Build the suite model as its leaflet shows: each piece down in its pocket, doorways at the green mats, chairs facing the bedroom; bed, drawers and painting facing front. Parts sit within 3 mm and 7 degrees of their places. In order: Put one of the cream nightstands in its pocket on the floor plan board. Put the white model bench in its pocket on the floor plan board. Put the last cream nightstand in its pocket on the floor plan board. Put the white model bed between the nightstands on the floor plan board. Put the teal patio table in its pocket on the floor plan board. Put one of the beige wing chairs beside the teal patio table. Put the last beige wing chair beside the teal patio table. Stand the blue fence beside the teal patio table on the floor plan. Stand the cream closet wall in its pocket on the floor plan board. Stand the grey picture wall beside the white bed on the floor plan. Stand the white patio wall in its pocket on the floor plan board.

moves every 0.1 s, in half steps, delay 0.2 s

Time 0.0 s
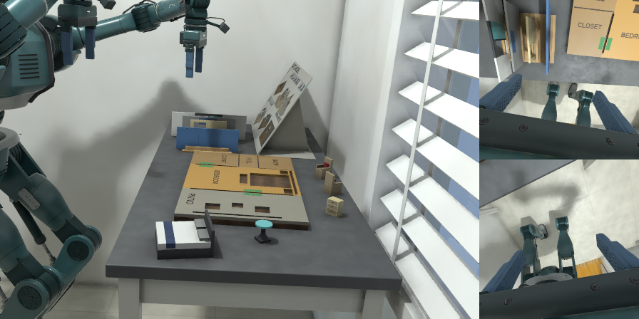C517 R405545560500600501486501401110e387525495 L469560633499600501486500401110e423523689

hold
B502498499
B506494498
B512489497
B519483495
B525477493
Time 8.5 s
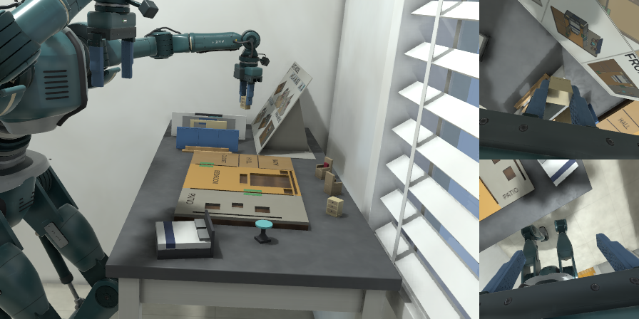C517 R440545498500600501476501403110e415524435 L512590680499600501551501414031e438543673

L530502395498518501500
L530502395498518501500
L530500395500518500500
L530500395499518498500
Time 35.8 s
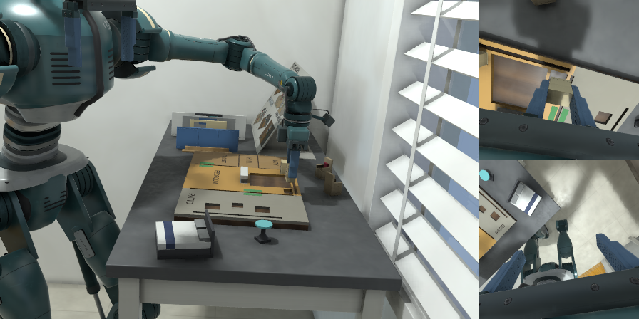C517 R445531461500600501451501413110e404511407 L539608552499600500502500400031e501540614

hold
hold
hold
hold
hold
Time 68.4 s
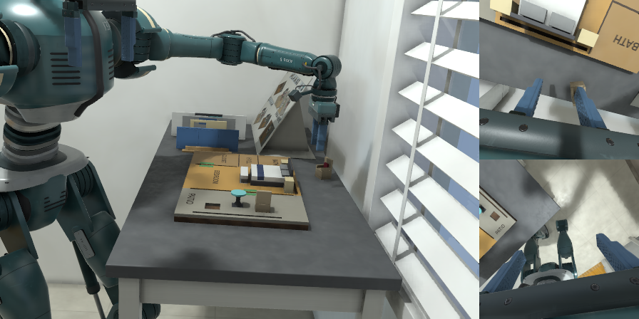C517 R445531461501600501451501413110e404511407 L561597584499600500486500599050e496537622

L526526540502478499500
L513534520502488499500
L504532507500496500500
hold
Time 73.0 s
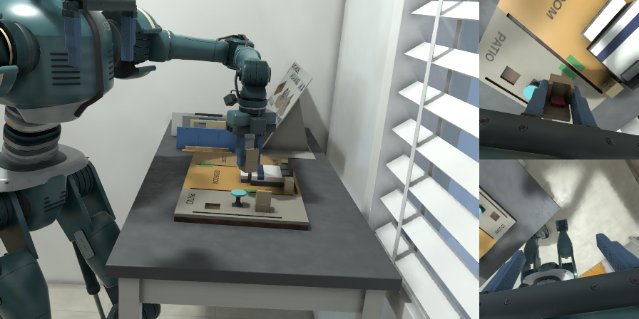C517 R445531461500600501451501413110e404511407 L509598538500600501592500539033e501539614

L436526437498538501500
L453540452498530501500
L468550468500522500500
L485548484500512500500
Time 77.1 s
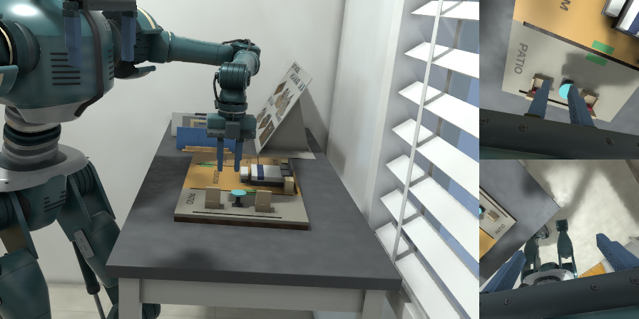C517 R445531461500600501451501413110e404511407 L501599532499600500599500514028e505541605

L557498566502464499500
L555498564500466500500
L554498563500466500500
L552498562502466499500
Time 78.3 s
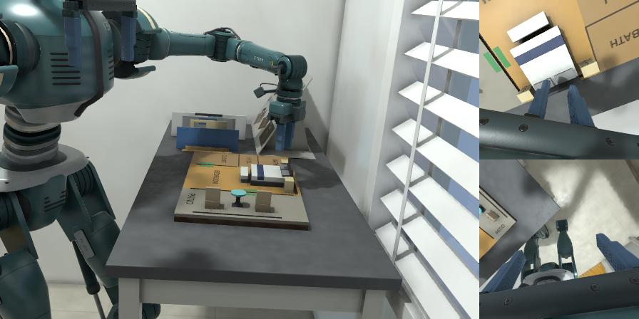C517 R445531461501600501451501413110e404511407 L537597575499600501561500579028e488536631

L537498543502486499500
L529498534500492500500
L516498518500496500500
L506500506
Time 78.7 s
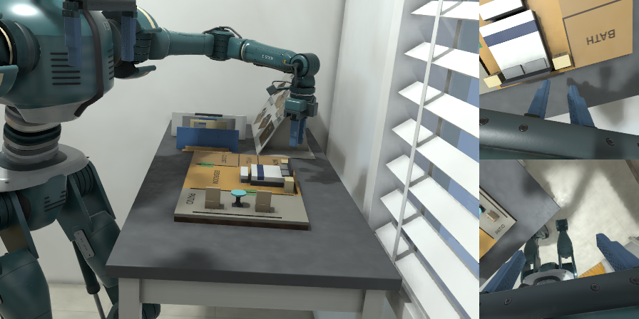C517 R445531461501600501451501413110e404511407 L546597586499600501550500587028e487536632

hold
L500500500
hold
B499499506
B498496518
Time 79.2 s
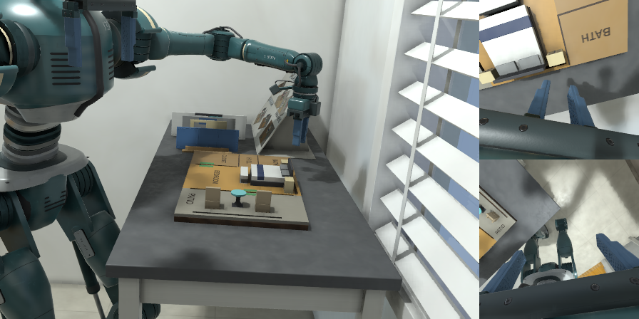C517 R445531461500600501451501413110e404511407 L547597588499600501549500587028e488536632

B498493532
B497490545
B496488556
B495486565
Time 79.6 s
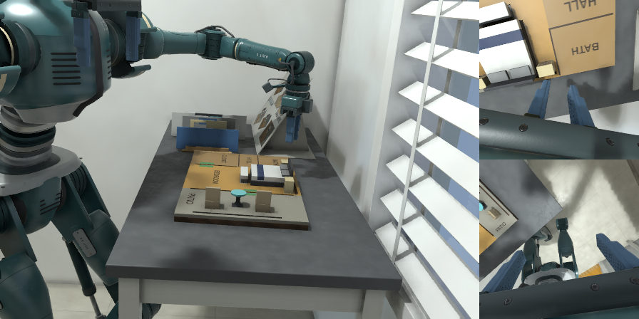C517 R448531463500600501457501410110e409511406 L541596596499600501543500590028e481536635

B494485571
B494484574
B495484572
B495485569
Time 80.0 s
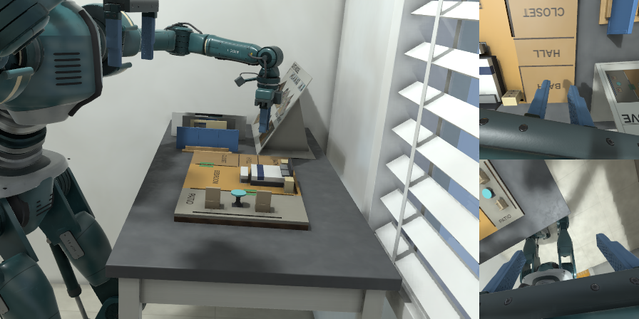C517 R456531470500600501476501403110e428511407 L521596620499600500524500597028e456536646

B496487562
B496489552
B497491540
B498494527
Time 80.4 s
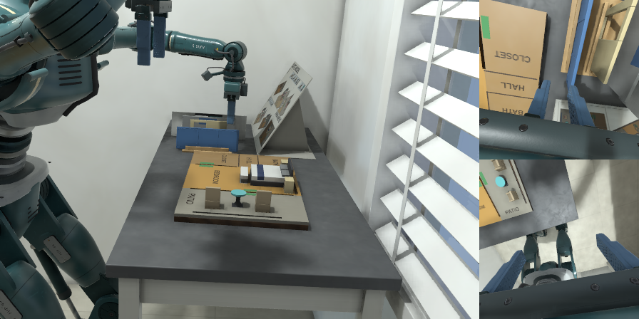C517 R462531479500600501496501400110e449511412 L496596639499600500504500600028e426536651

B499498513
hold
hold
hold
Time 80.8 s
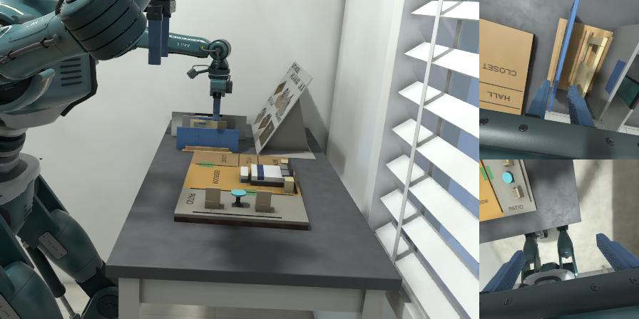C517 R464531483500600501503501400110e457511415 L487596644499600500497500600028e413536651

hold
hold
L504490495
L506482491
L505496492499502498500
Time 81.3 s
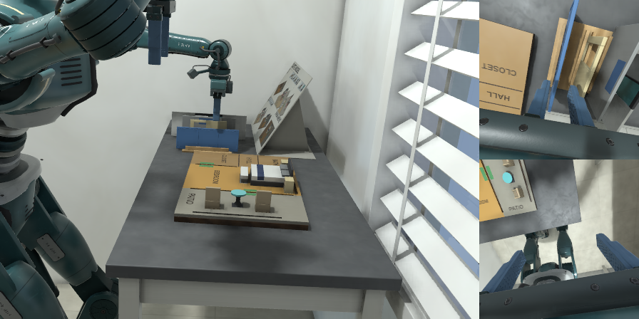C517 R464531483500600501503501400110e457511415 L487596644498600500497500600028e414536651

L501514497
L500516500500500500500
hold
hold
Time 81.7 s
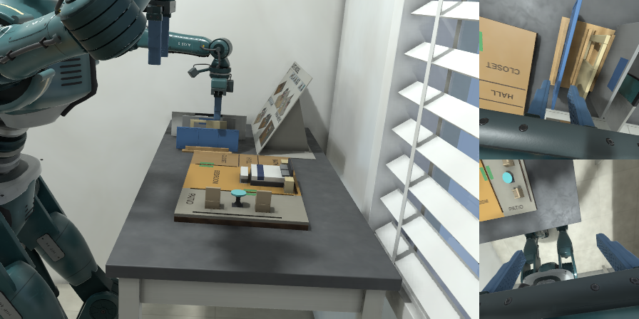C517 R464531483500600501503501400110e457511415 L488596642499600500498500600028e414536651

hold
L487508501
L474516500
L468528502
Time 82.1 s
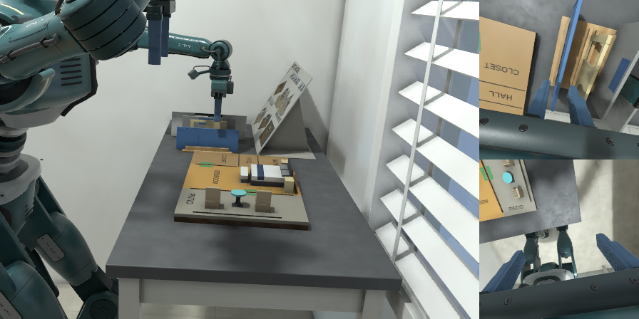C517 R464531483500600501503501400110e457511415 L488597642499600500498500600028e414536651

L469536501
L479542501
L491542501
L500536500
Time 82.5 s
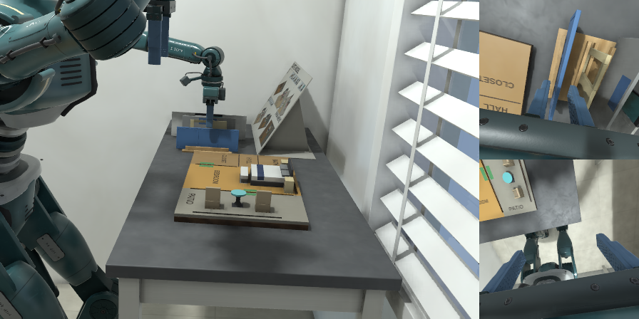C517 R464531483500600501503501400110e457511415 L481603643499600500498500600028e409536652

L500528500
L500516500
hold
hold
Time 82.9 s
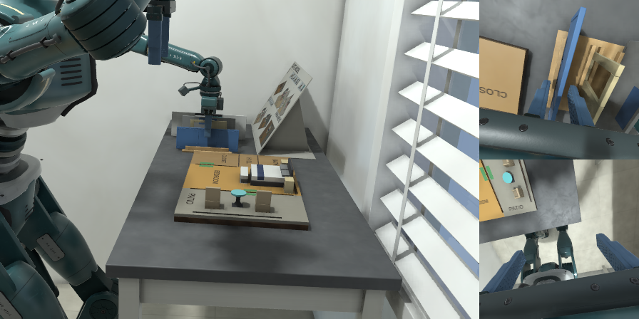C517 R464531483500600501503501400110e457511415 L481610643499600500498500600028e409537652

L500498500500498500472
hold
hold
hold
hold
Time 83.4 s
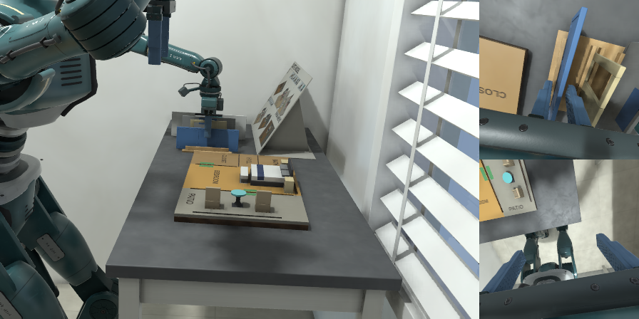C517 R464531483500600501503501400110e457511415 L481610643499600500497500600018e409537652

hold
hold
hold
L500482500
L500460500
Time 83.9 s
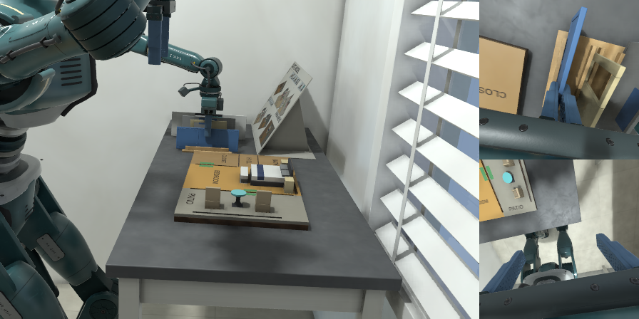C517 R464531483500600501503501400110e457511415 L481610643499600500497500600005e409537652

L500438496
L501426490
L506418472
L509420451
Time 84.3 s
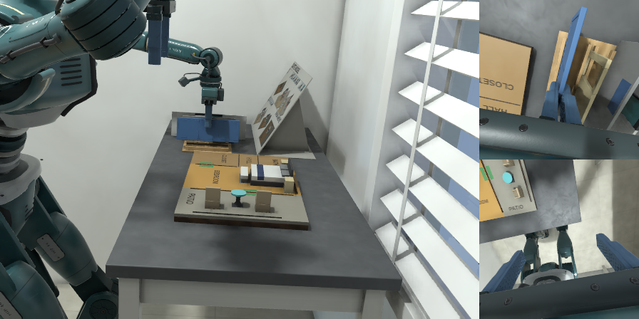C517 R464531483500600501503501400110e457511415 L481601642499600500497500600005e408536653

L512436430501502502500
L514456415
L518476405e550496489
L517490401e556498483
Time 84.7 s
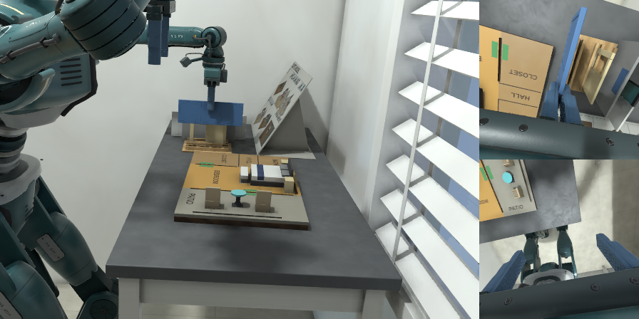C517 R464531483500600501503501400110e457511415 L483585630499600501498499600005e411535652

L518496398498500501500e561500480
L518500398498502501500
L518500398
L517502401499500503500
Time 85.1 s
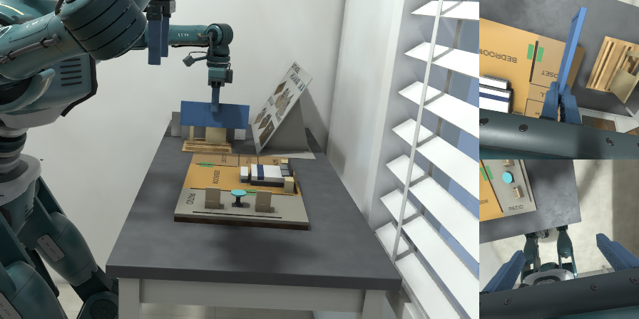C517 R464531483500600501503501400110e457511415 L487583609498600501498499600005e423535649

L516500399
L518500398500502500500
L519500400500502500500
L517500401
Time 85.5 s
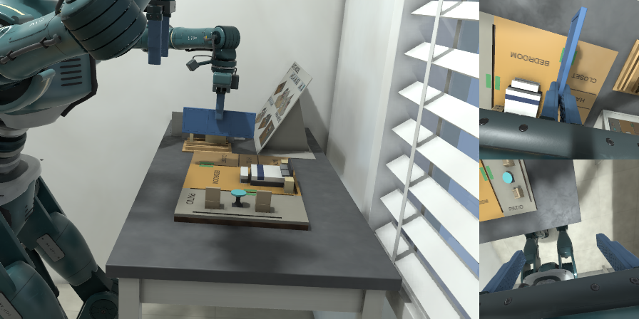C517 R464531483500600501503501400110e457511415 L491583587497600501498499600005e438536641

L516500399498502501500e565496435
L518500398e559492433
L519500400
L517500401
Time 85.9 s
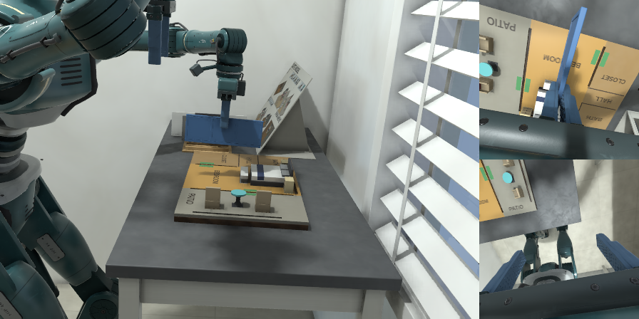C517 R464531483500600501503501400110e457511415 L495583565496600501500499600005e453536628

L517500401500502500500
L518500398
L518500398
L516502399498500501500
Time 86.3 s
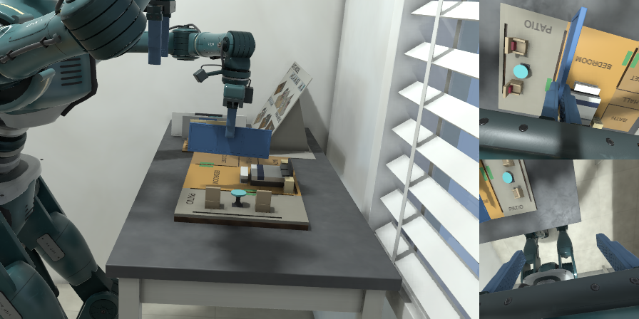C517 R464531483500600501503501400110e457511415 L499583544496600501501499600005e465535611

L516512402
L518524405
L516542421500502500500
L512556438
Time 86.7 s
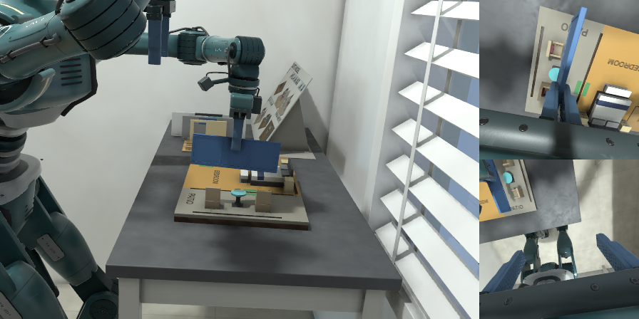C517 R464531483500600501503501400110e457511415 L503585522495600501501499600005e472535591

L506562461
L504560481
L501554494
L502540499
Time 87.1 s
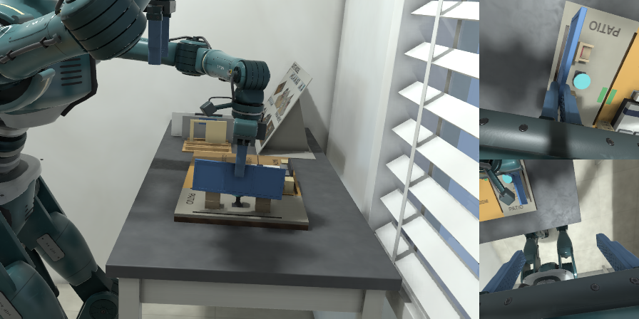C517 R464531482500600501503501400110e457511415 L505597510494600501501499600005e473540576

L500522500
hold
hold
hold
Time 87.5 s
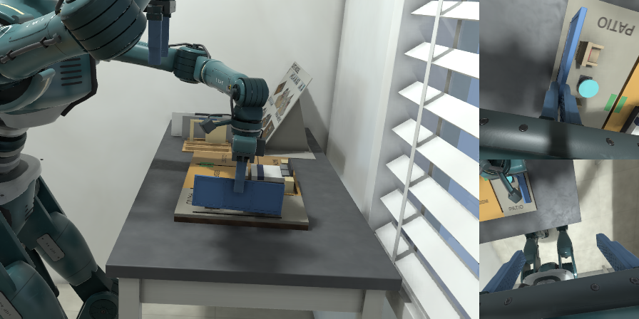C517 R464531483500600501503501400110e457511415 L505604510495600501502499600005e472544575

L500502500
L500506500
L500508500
L500508500
L500508500
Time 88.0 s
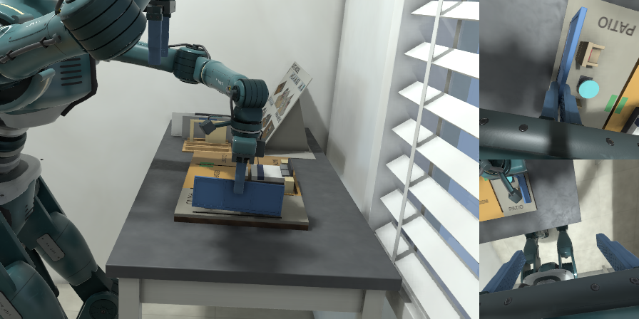C517 R464531483500600501503501400110e457511415 L505605510495600501501499600005e472545575

L500508500
L503508501
L507504500
L506502501
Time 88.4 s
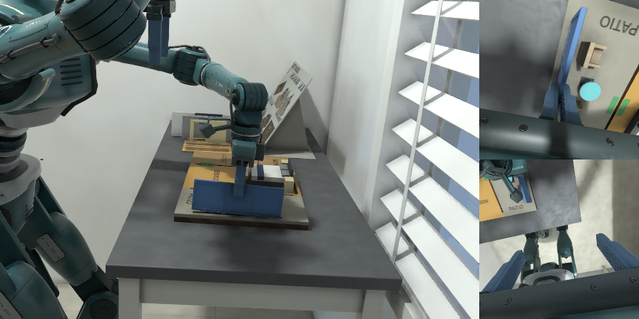C517 R464531483500600501503501400110e457511415 L505607510495600501501499600005e472546575

L502504499500500496500
L498508501498500494500
L497508499500500493500
L497508499
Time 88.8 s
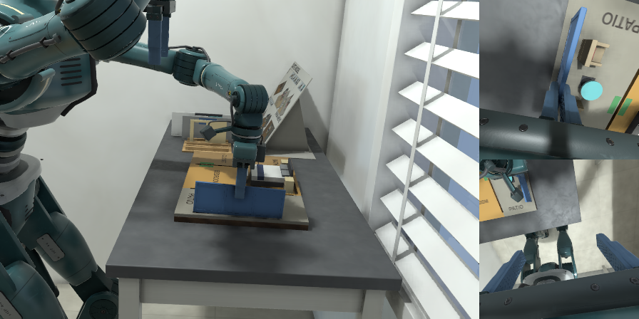C517 R464531483500600501503501400110e457511415 L506607510497600501501499600005e472546575

L497506499
hold
L498504501500500500500
hold
hold
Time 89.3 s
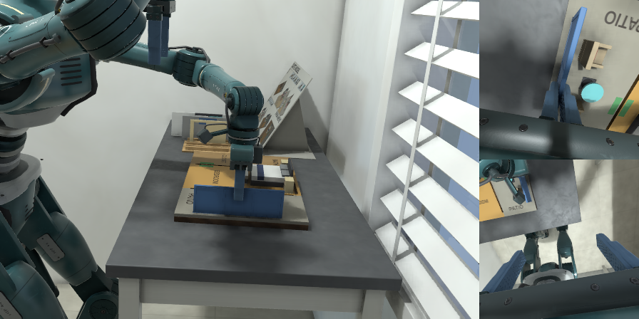C517 R464531483500600501503501400110e457511415 L506609510499600501501499600005e472546576

L500502500500500500514
L500500500500500500504
hold
hold
hold
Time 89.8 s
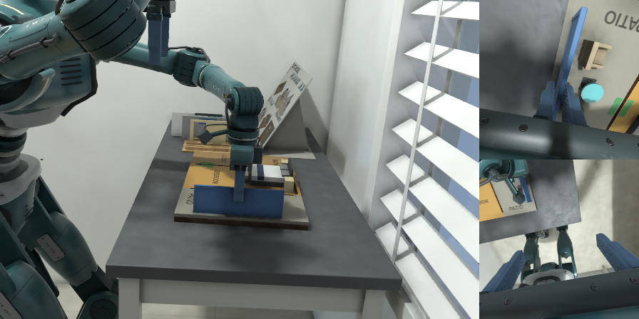C517 R464531483500600501503501400110e457511415 L506609510499600501501499600010e472547576

hold
hold
L500500500500500500519
hold
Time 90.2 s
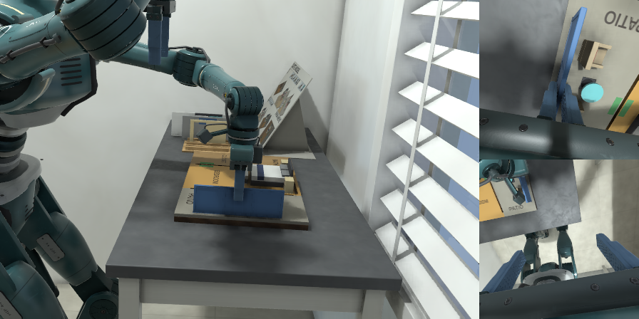C517 R464531483500600501503501400110e457511415 L506609510499600501501499600009e472546576

hold
hold
hold
hold
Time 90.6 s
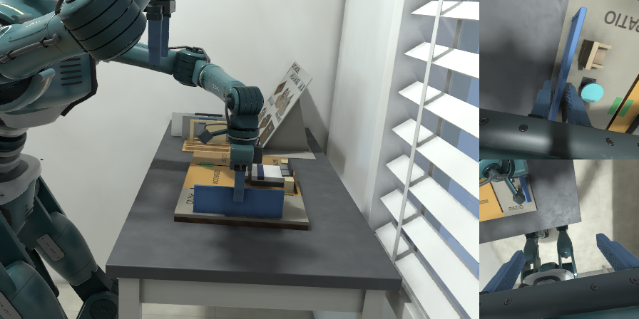C517 R464531483500600501503501400110e457511415 L506609510499600501501499600027e472546576

hold
hold
L500482500
L500460500
L500438504
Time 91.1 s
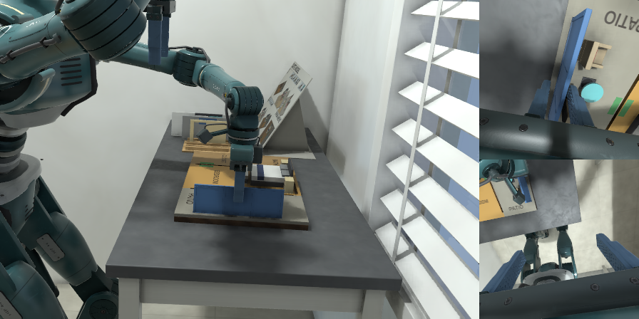C517 R464531483500600501503501400110e457511415 L506609510499600501501499600028e472546576

L499428513
L494428539
L490440566
L487458587
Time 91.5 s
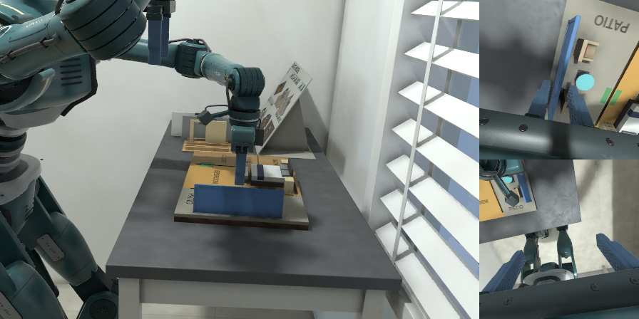C517 R464531483500600501503501400110e457511415 L506597511500600501501499600028e473540578

L483478596
L484492601
L485496602501498502500
L485500602
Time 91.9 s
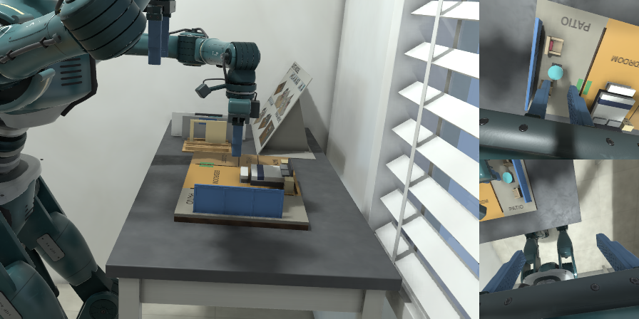C517 R464531483500600501503501400110e457511415 L503587528500600500501500600028e471536595

L483500603
L484500601
L484500601
L484500601
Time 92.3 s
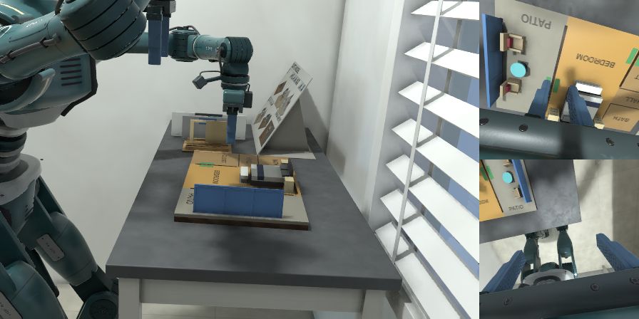C517 R464531483500600501503501400110e457511415 L499587550500600501500499600028e463536615

L484498601500498500500
L484498601
L485498602
L485500602
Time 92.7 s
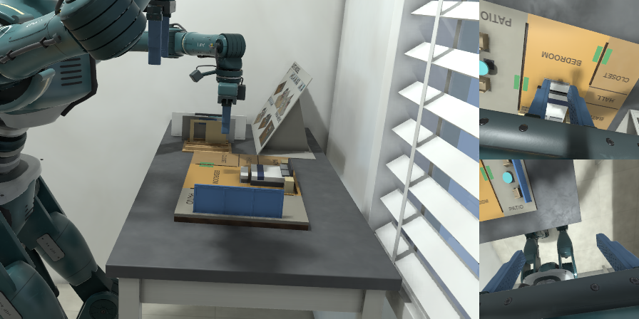C517 R464531483500600501503501400110e457511415 L495586572500600500500500600028e450537631

L484500601501498502500
L484500601
L485498602
L485498602
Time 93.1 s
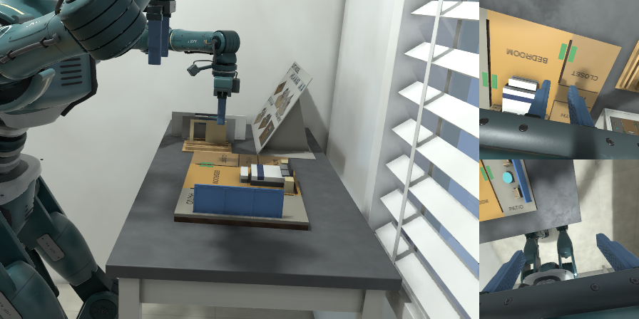C517 R464531483500600501503501400110e457511415 L492586594499600500499500600028e435536643

L484498601
L484500601500498500500
L484500601
L485500602
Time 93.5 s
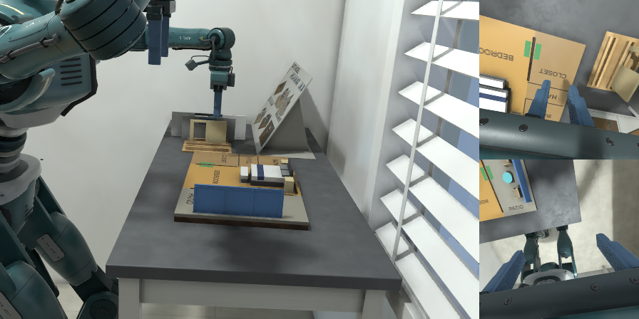C517 R464531483500600501503501400110e457511415 L488586616499600500499500600028e421535649

L487498601
L485500595
L485506588
L489516571
